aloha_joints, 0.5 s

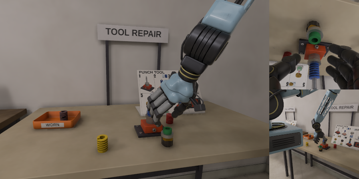R joints 6 59 40 128 -143 38 35, 601 308 939, 45 26 -85, -46 89 3, 63, tips 0 -44 176, 30 42 178, 0 42 178, -30 42 178. Torso joints 689. Camera 90 371 1124, 98 11 -18, 11 -99 1
[0.109, 1.026, 0.697, 2.226, -2.501, 0.668, 0.603, 0.41, 0.000, -0.044, 0.176, 0.030, 0.042, 0.178, 0.000, 0.042, 0.178, -0.030, 0.042, 0.178, 0.689]

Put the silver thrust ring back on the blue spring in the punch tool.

[0.123, 1.038, 0.698, 2.283, -2.553, 0.717, 0.647, 0.42, 0.000, -0.045, 0.176, 0.030, 0.043, 0.178, 0.000, 0.043, 0.178, -0.030, 0.042, 0.178, 0.689]
